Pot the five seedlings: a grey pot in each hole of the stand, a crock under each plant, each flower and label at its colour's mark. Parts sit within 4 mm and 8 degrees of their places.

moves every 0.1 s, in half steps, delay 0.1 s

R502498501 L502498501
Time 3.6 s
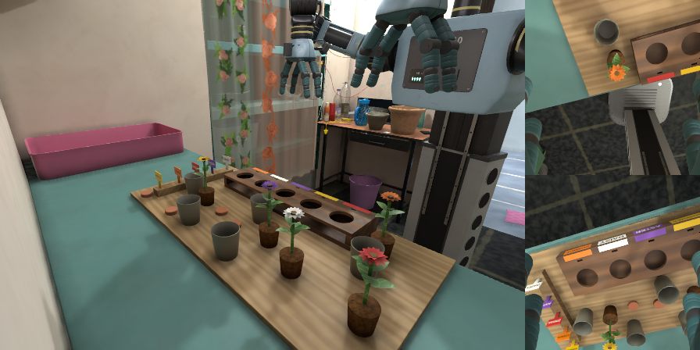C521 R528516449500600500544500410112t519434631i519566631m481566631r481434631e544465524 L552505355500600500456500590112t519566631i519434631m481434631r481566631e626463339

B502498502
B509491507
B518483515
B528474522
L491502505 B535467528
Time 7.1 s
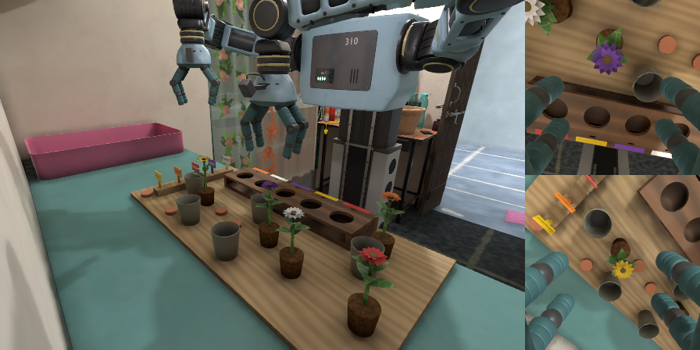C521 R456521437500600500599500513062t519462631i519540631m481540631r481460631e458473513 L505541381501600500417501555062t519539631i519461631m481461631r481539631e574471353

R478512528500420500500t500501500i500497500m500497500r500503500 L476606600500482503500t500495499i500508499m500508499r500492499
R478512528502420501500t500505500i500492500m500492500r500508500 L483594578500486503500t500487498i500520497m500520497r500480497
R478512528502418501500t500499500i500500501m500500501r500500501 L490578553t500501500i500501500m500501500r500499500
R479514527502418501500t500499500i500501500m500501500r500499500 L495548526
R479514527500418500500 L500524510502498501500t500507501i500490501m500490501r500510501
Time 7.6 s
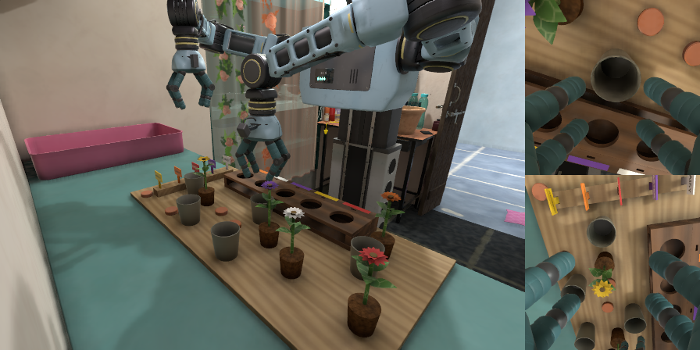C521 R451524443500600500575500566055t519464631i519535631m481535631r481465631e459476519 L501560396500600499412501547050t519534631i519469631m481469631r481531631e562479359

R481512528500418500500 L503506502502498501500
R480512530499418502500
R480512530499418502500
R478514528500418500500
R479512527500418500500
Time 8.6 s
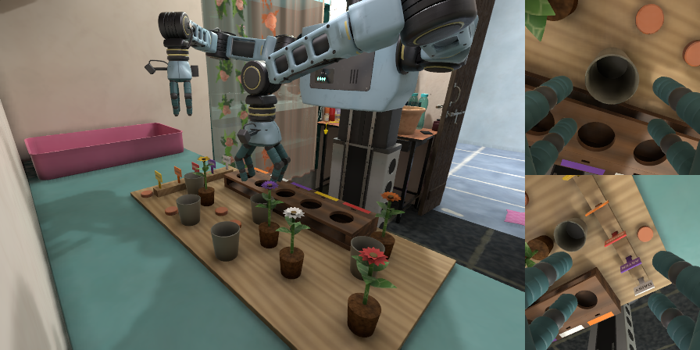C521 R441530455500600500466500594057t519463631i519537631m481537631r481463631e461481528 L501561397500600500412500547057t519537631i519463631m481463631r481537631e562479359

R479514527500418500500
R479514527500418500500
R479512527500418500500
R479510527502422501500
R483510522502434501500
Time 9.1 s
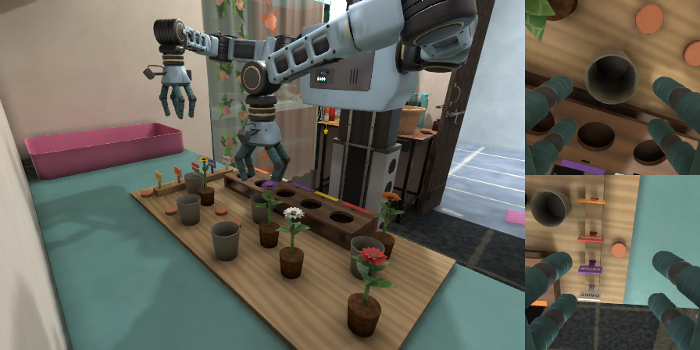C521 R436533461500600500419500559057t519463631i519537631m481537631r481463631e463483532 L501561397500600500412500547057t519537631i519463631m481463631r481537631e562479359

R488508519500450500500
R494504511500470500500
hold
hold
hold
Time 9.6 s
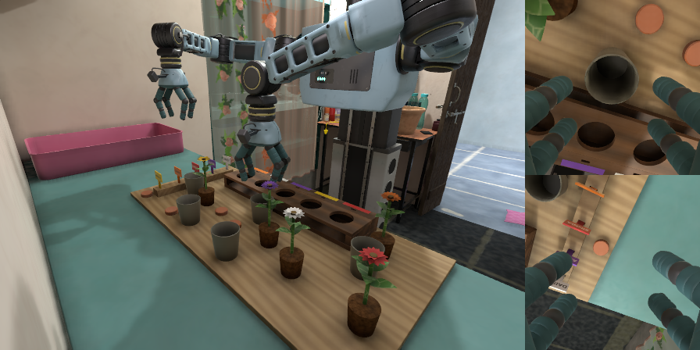C521 R434534463500600500408500539057t519463631i519537631m481537631r481463631e464484533 L501561397500600500412500547057t519537631i519463631m481463631r481537631e562479359

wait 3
R506496499
hold
hold
R504498501
hold
hold
L504522501
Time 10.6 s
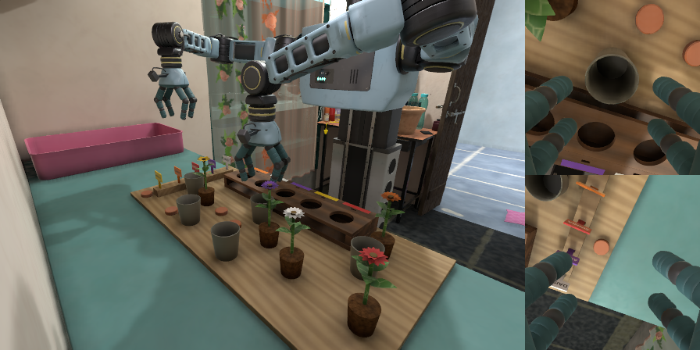C521 R434534463500600500408500539057t519463631i519537631m481537631r481463631e464484533 L501561397500600500412500547057t519537631i519463631m481463631r481537631e562479359

L506544499
L504562498
L504566498
L501560498
L503552500
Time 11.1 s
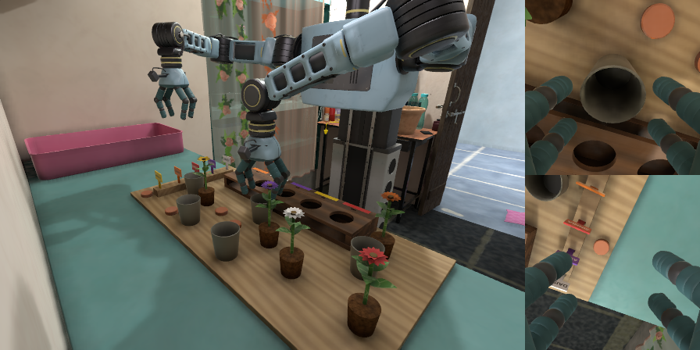C521 R434534463500600500408500539057t519463631i519537631m481537631r481463631e464484533 L501572396500600500412500547057t519537631i519463631m481463631r481537631e561485359

L503534500
hold
hold
Lt500494500i500506500m500506500r500494500
Lt500488500i500512500m500512500r500488500
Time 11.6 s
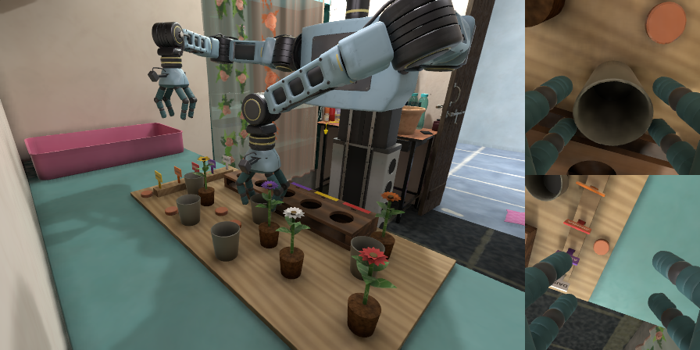C521 R434534463500600500408500539057t519463631i519537631m481537631r481463631e464484533 L501576396500600500412500547056t519536631i519464631m481464631r481536631e560488360

Lt500494500i500505500m500505500r500495500
Lt500496499i500507499m500507499r500493499
Lt500494498i500511497m500511497r500489497
Lt500491498i500515497m500514497r500485497
Li500513497
hold
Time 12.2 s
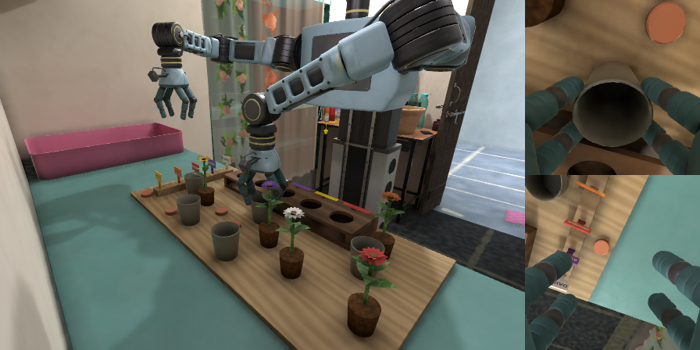C521 R434534463500600500408500539057t519463631i519537631m481537631r481463631e464484533 L501576396500600500412500547039t519527630i519472631m481472631r481528631e560488360

hold
L503466500e504476498
L506434502
L516408515
L528406529
L543430546
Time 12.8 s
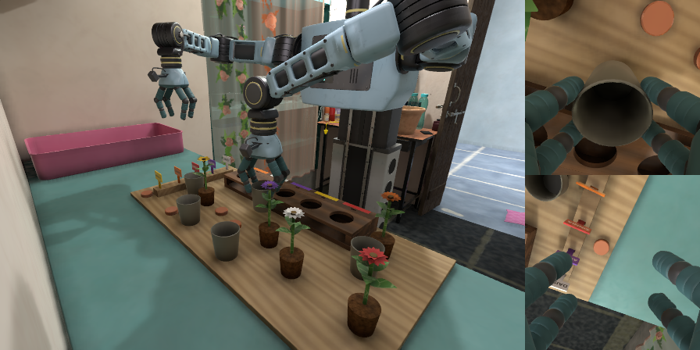C521 R434534463500600500408500539057t519463631i519537631m481537631r481463631e464484533 L503564398499600500412499547039t519527630i519472631m481472631r481528631e562480359

L551456558
L558482565
L560496567
L556508561
L546516551
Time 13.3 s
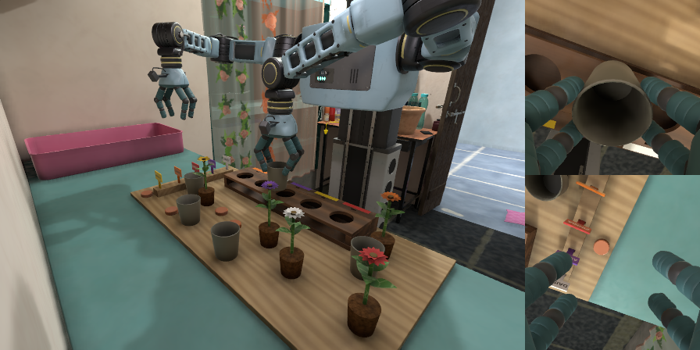C521 R434534463500600500408500539057t519463631i519537631m481537631r481463631e464484533 L514559411499600500412500547039t519527630i519472631m481472631r481528631e563476359

L530514533
hold
L508502506
L504500501
hold
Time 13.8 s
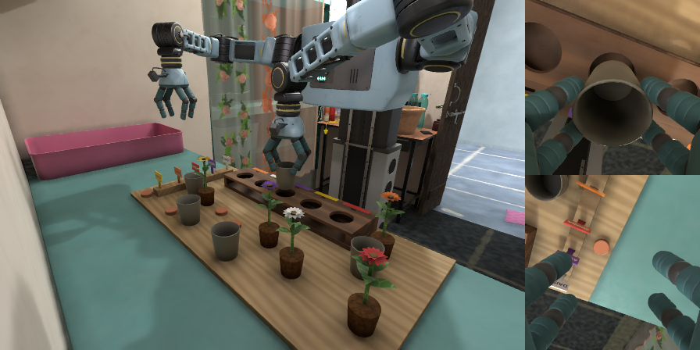C521 R434534463500600500408500539057t519463631i519537631m481537631r481463631e464484533 L517561415500600500412500547039t519527630i519472631m481472631r481528631e561476360

hold
L503524500e494504505
Re498496499 L503548500e487518507
L503566500
L503566500
L504548501
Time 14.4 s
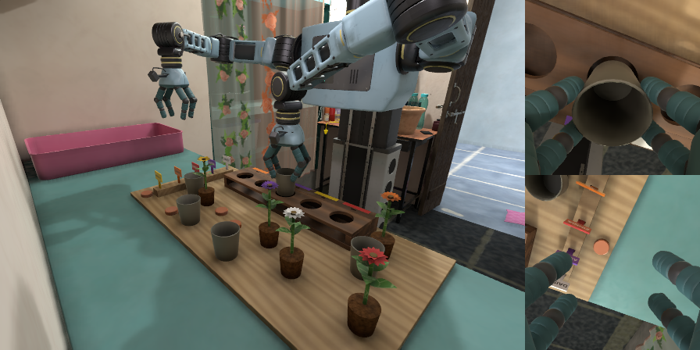C521 R434534463500600500408500539057t519463631i519537631m481537631r481463631e464484533 L517569415501600500411500547039t519527630i519472631m481472631r481528631e559480361

hold
hold
hold
hold
hold
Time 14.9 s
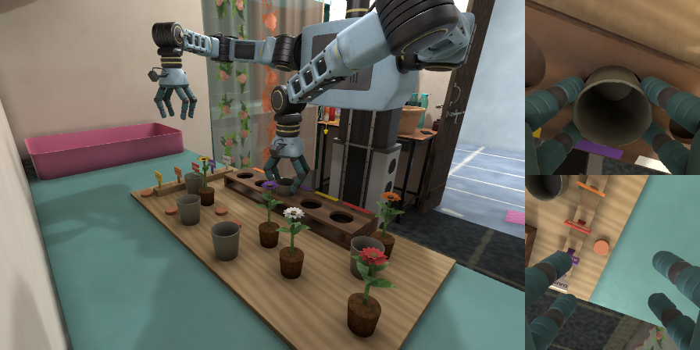C521 R434534463500600500408500539057t519463631i519537631m481537631r481463631e464484533 L517573415500600500412500547040t519528631i519471631m481472631r481529631e558482362

Lt500497500i500506499m500506499r500494499
Lt500499500i500499500m500499500r500499500
Lt500502500i500498500m500498500r500502500
Lt500504500i500496500m500496500r500504500
Lt500507500i500495500m500494500r500506500
Lt500506500i500494500m500494500r500506500
Li500496500m500496500r500504500
Li500498500
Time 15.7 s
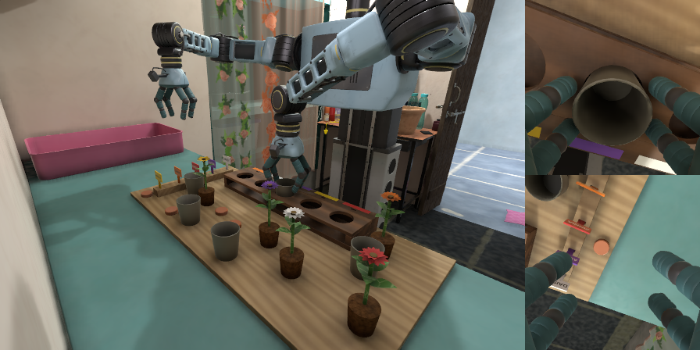C521 R434534463500600500408500539057t519463631i519537631m481537631r481463631e464484533 L517573415500600500412500547053t519535631i519465631m481465631r481535631e558482362

L503484500
L504458501
L504422501
L504388501
L496372489t500502500i500498500m500498500r500502500
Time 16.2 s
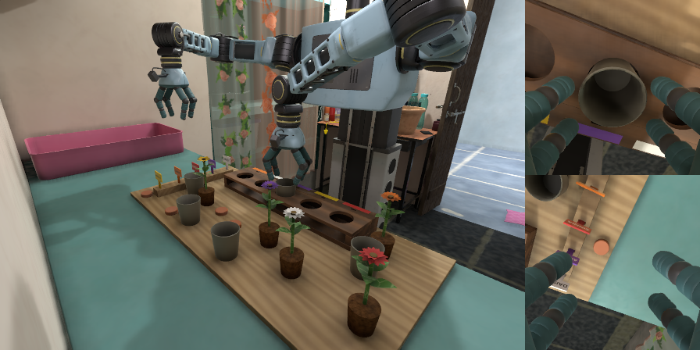C521 R434534463500600500408500539057t519463631i519537631m481537631r481463631e464484533 L518563415500600500411500546054t519535631i519465631m481465631r481535631e561477360

L483376469
L464398439
L444428409
L429456386
L422478376
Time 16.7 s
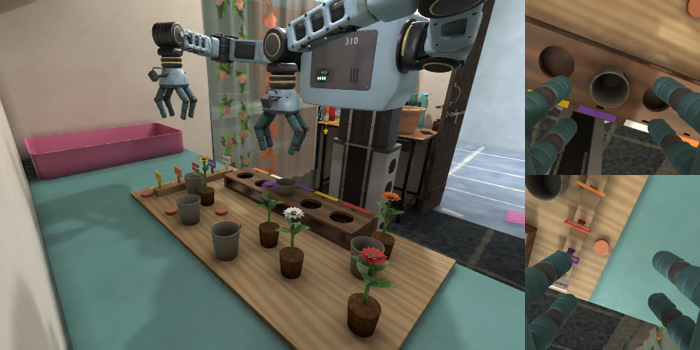C521 R434534463500600500408500539057t519463631i519537631m481537631r481463631e464484533 L509543402500600500412500547058t519537631i519463631m481463631r481537631e568470357

L420492372
L419498369e484520505
L419506369e473524512
L420518372e462532519
L428542384e454546523
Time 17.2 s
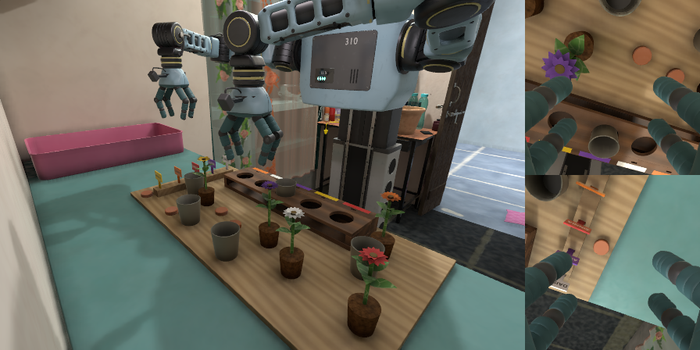C521 R434534463500600500408500539057t519463631i519537631m481537631r481463631e464484533 L492543376501600501412500547058t519537631i519463631m481463631r481537631e565475358

L441572403e452556526
L460588434
L480588464
L494568485
L501540496
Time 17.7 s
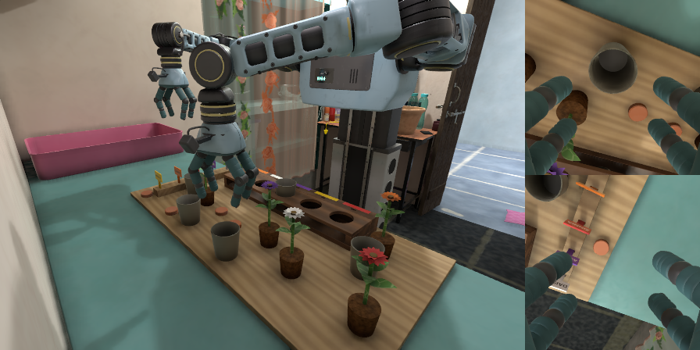C521 R434534463500600500408500539057t519463631i519537631m481537631r481463631e464484534 L483558362501600501412500547058t519537631i519463631m481463631r481537631e558486362

hold
hold
hold
hold
L504522501
L504546501
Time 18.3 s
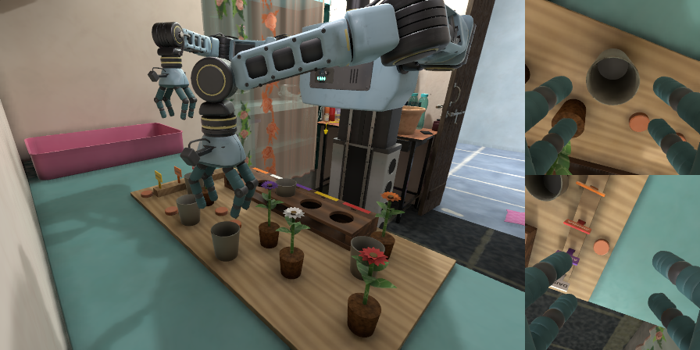C521 R434534463500600500408500539057t519463631i519537631m481537631r481463631e464484533 L483561362500600500412500547058t519537631i519463631m481463631r481537631e558487362

L503564502
L503566502
L504560501
L504552501
L504532501
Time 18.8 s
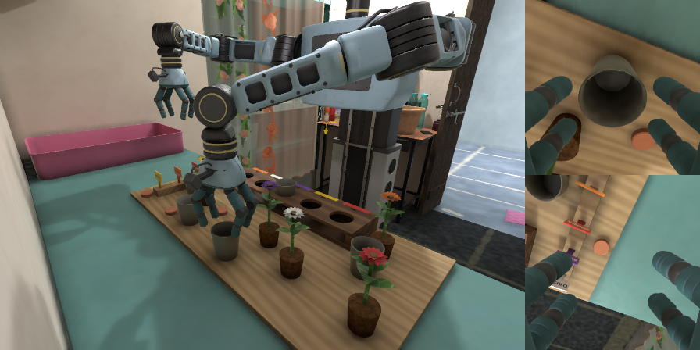C521 R434534463500600500408500539057t519463631i519537631m481537631r481463631e464484533 L483573362500600500411500547058t519537631i519463631m481463631r481537631e556494364

L503516500
hold
Lt500494500i500506500m500506500r500494500
Lt500488500i500512500m500512500r500488500
Lr500488500
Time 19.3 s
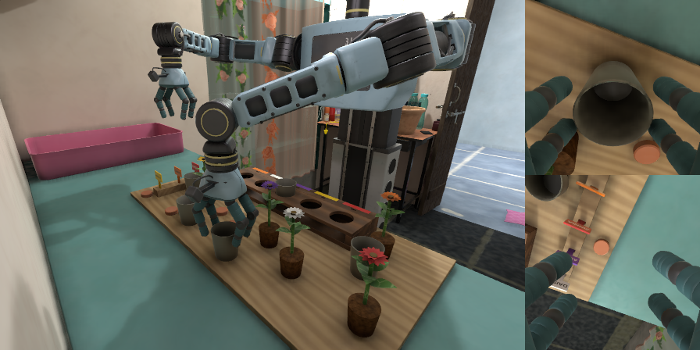C521 R434534463500600500408500539057t519463631i519537631m481537631r481463631e464484533 L483576362500600500412500547053t519534631i519465631m481465631r481535631e555495364

Lt500497500i500505500m500505500r500495500
Lt500496499i500508498m500509498r500492498
Lt500493498i500513497m500514497r500487497
Li500512497m500513497
Lr500488497
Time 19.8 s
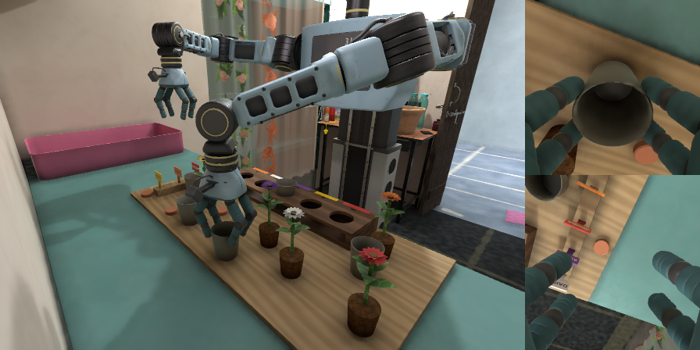C521 R434534463500600500408500539057t519463631i519537631m481537631r481463631e464484533 L483576362500600500412500547039t519527630i519473631m481472631r481528631e555495364

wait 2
L504468501
L503434500
L503390500
L504362501
L509344505
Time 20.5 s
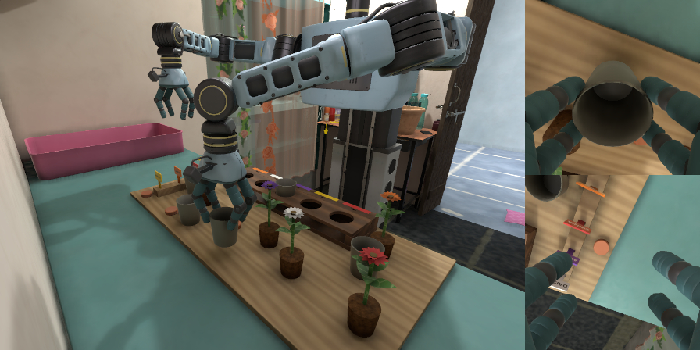C521 R434534463500600500408500539057t519463631i519537631m481537631r481463631e464484533 L483562362499600500411500547039t519527630i519473631m481472631r481528631e558487362

L517340511501504498500
L539348528501508498500
L566366546501514498500
L595402566501518498500e575432469
L616436582501522498500e584448467
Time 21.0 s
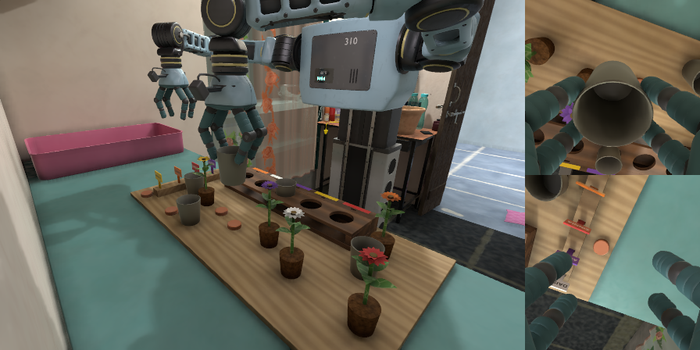C521 R434534463500600500408500539057t519463631i519537631m481537631r481463631e464484533 L491533369499600499415499552039t519527630i519473631m481472631r481528631e568472357

L630470593501526498500e586464468
L635490597501528498500
L636508598501528496500
L633524596501526496500
L619556585502524497500
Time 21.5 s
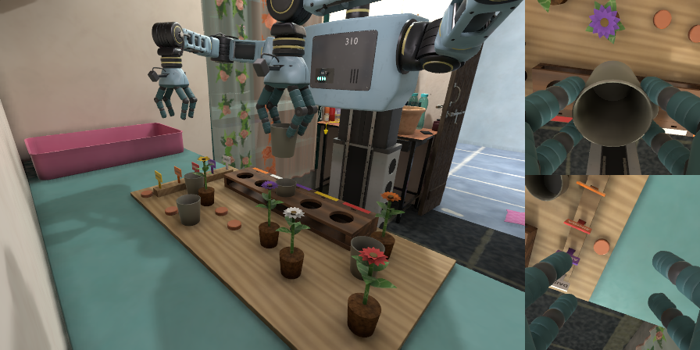C521 R434534463500600500408500539057t519463631i519537631m481537631r481463631e464484533 L518530388498600499426500567039t519527630i519473631m481472631r481528631e585466351

L599590572502520497500e518528486
L570624550502514497500e493544489
L542638530502508497500e475554493
L522626514e474550495
L511600506
